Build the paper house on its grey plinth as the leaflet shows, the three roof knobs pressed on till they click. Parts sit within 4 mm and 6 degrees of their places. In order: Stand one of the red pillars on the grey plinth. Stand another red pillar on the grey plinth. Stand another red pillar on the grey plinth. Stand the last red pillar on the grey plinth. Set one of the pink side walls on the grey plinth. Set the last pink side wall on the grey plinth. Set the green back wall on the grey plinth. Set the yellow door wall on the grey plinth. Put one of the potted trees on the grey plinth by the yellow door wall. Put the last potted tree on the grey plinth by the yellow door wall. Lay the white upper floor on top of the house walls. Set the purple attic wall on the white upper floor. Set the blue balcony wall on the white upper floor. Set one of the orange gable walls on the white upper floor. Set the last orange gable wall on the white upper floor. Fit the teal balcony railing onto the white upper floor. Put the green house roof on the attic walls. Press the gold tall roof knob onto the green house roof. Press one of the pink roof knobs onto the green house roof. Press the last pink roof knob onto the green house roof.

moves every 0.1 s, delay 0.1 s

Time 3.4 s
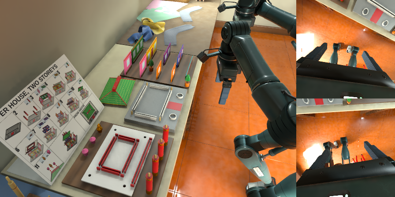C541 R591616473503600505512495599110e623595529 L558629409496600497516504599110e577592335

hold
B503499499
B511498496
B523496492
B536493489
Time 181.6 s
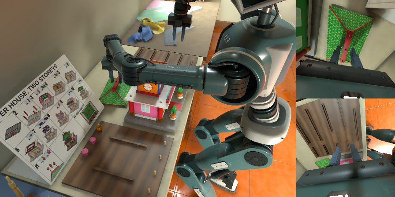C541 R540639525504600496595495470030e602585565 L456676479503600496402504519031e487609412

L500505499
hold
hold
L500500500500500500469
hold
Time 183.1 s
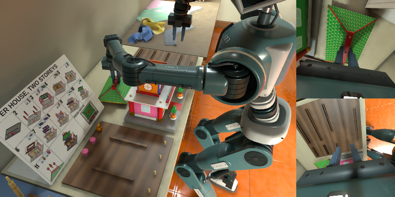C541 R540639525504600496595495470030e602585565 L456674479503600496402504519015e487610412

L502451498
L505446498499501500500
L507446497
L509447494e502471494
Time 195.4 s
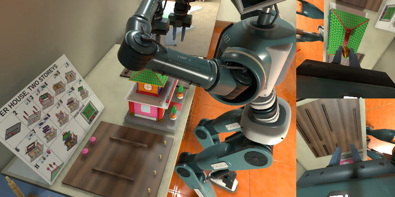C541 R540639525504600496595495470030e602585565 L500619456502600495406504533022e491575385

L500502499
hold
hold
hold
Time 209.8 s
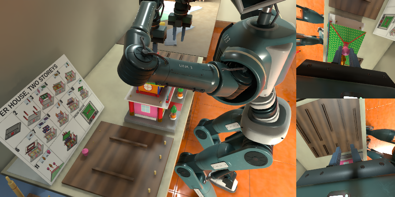C541 R540639525504600496595495470030e602585565 L497621445503600495406504533022e491579374

L500504501
L501503500
L500504500
L500504500
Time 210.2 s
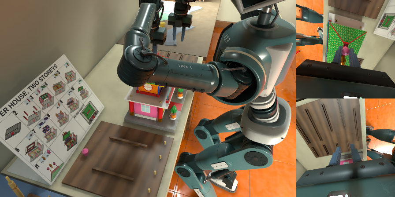C541 R540639525504600496595495470030e602585565 L497623446503600495406504533022e491580374

L500503500
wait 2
L500498500
L500493500
L500490500
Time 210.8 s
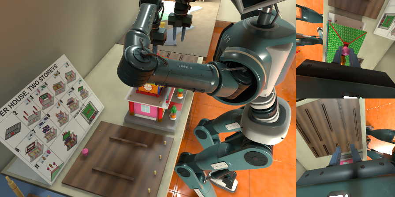C541 R540639525504600496595495470030e602585565 L497623446503600495406504533022e491580374

L500492500
L500495500
hold
hold
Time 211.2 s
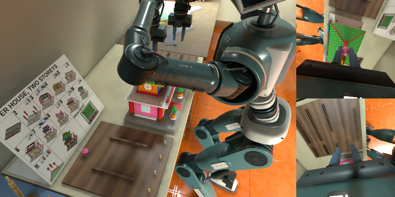C541 R540639525504600496595495470030e602585565 L497620446503600496406504533022e491579375

hold
L499503499
L499506499499501501500e501499498
L500507499
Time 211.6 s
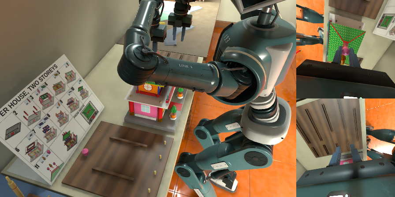C541 R540639525504600496595495470030e602585565 L497620445503600495406504533022e491579374

L501505500
L500505499
L499505499
L500504500
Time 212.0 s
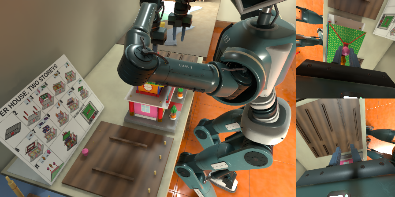C541 R540639525504600496595495470030e602585565 L497623445502600495406504534022e492579374

L500504500
L500503500
hold
hold
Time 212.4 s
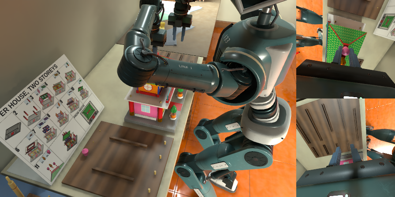C541 R540639525504600496595495470030e602585565 L497624445502600495406504534022e491580374

L500502500
L500504500
L500504500
L500504500
hold
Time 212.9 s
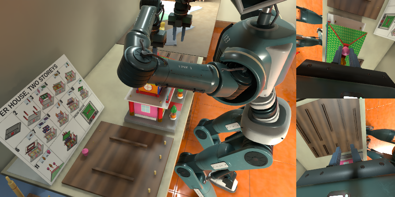C541 R540639525504600496595495470030e602585565 L497625445502600495406503534022e491580374

hold
L500500500
L500498500
L500496501
hold
L500498500
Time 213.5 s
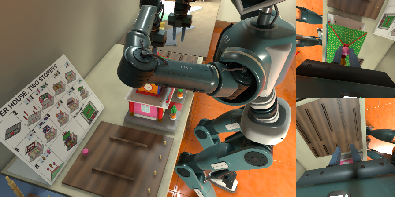C541 R540639525504600496595495470030e602585565 L497624445502600495406504534022e491580374

L499499500
hold
hold
hold
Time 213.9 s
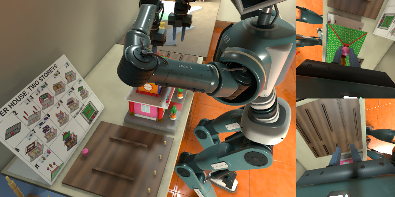C541 R540639525504600496595495470030e602585565 L497624445502600495406504534022e491580374

hold
hold
L501502500
L501503500500500500518
L500503500
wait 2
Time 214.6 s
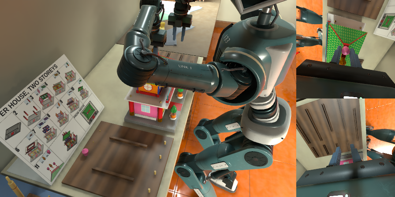C541 R540639525504600496595495470030e602585565 L497625445502600495406504534031e491580374

L500499500
L501493500
L501486500
L501476499
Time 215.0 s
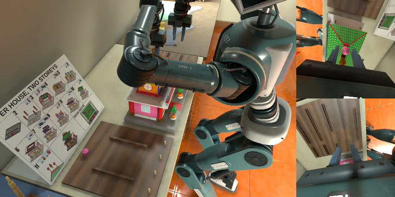C541 R540639525504600496595495470030e602585565 L497624445502600495406504534040e491580374

L499470497500500500506
L493479490
L485496483
L478513476e503512475
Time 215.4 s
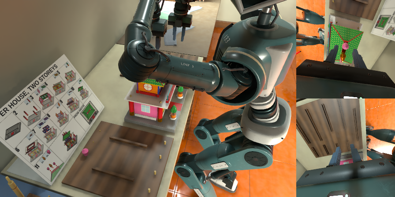C541 R540639525504600496595495470030e602585565 L496614444502600495406504534046e493577374

L475524472e504518470
L472529469e506521467
L469529467
L467527468
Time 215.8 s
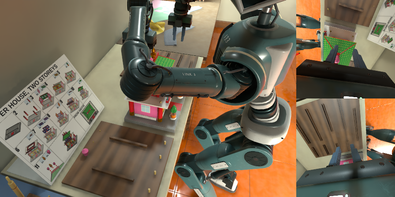C541 R540639525504600496595495470030e602585565 L486622432502600495406504534046e494584362

L466527469
L467529469500500500500
L467530469
L467530469
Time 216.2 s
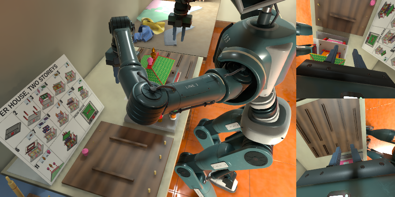C541 R540639525504600496595495470030e602585565 L472634419503600495406504534046e498592351

L467529469
L467529468
L468530467
L469532467
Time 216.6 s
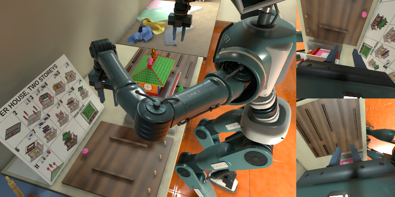C541 R540639525504600496595495470030e602585565 L458646406503600495406504534046e502598345

L469533468
L469534469e501505499
L469534471e498504502
L472532474e496504505
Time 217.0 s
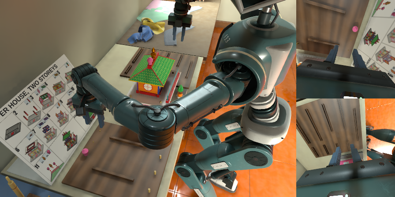C541 R540639525504600496595495470030e602585565 L445661392503600495406504534046e503602343

L477530478
L486525486
L494520495
L498513499
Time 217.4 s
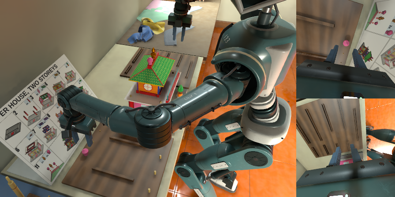C541 R540639525504600496595495470030e602585565 L435673383503600495406504534046e501604345

L499508500501499500500
L500505500
L500503501500500500500
hold
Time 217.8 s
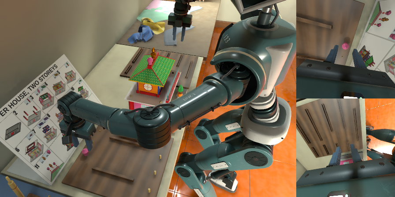C541 R540639525504600496595495470030e602585565 L434678382503600496406504533046e501605345

hold
hold
L501504500
L501508499500500500494
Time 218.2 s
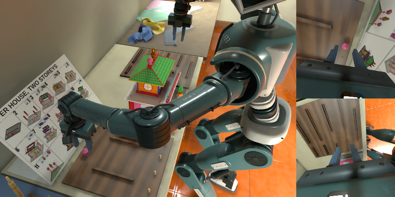C541 R540639525504600496595495470030e602585565 L434678382503600495406504533046e501605346

L501515499
L501518500
L500517501
L499511501
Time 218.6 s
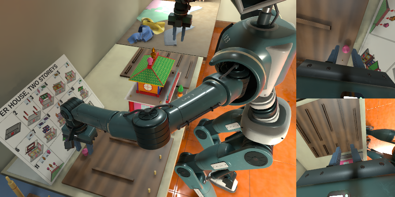C541 R540639525504600496595495470030e602585565 L435684382503600495406504533040e500607346

L500505501
L500502500
hold
L500500500500500500460
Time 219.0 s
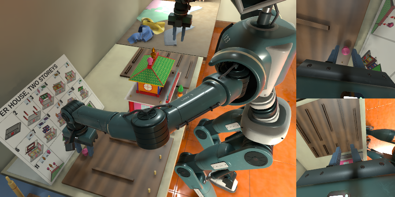C541 R540639525504600496595495470030e602585565 L435687382503600495406504533040e500608347

hold
hold
hold
hold
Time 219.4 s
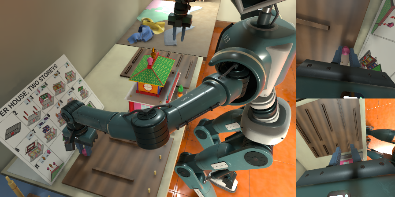C541 R540639525504600496595495470030e602585565 L435687382503600495406504533022e500608347

hold
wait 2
L500493500
L501484502
L505472508
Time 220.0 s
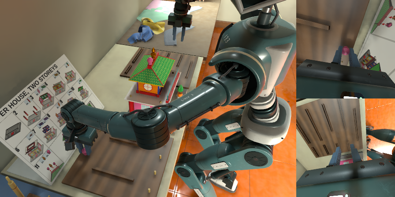C541 R540639525504600496595495470030e602585565 L435684382503600495406504533022e500607347

L511463514
L517457520
L522456525
L525458530
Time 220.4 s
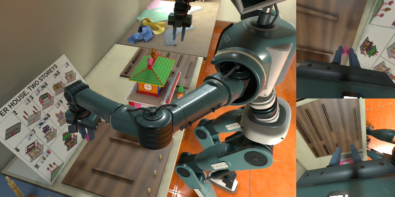C541 R540639525504600496595495470030e602585565 L440669389502600495406504533022e502604344

L527460532
L529462533e497487505
L529464533
L527465534
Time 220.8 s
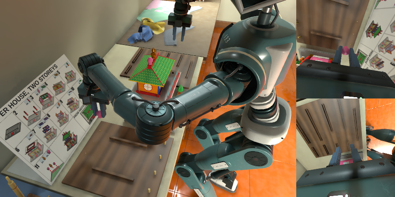C541 R540639525504600496595495470030e602585565 L452652402502600495406504533022e502600345

L526467535
L528468536
L530469537
L531468537e490481523
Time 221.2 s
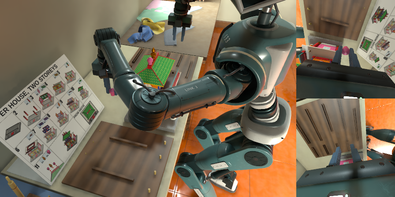C541 R540639525504600496595495470030e602585565 L463638417502600495406504533022e498595351

L530467536
L530467535
L529469536
L529470538
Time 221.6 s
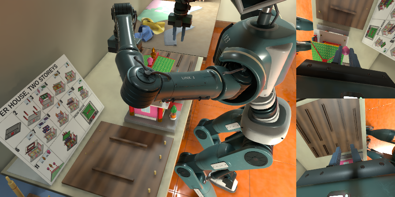C541 R540639525504600496595495470030e602585565 L476624432502600495406504533022e494586361

L529471539
L531473540e499474538
L532475541
L533481542
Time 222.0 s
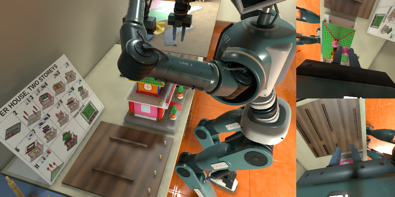C541 R540639525504600496595495470030e602585565 L489612449503600495406504533022e492577377

L532490541
L527506534
L520518524
L511524513
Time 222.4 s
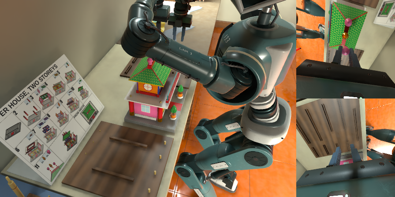C541 R540639525504600496595495470030e602585565 L502610465502600495406504533022e493570394

L504523505
L501516501
L500509500
L499504500
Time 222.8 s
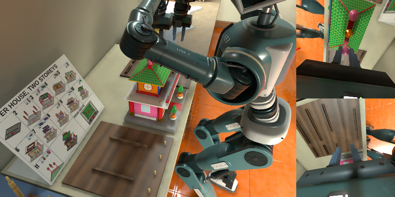C541 R540639525504600496595495470030e602585565 L504618467503600495406504533022e491574397

L499503499
hold
hold
hold
L501503500
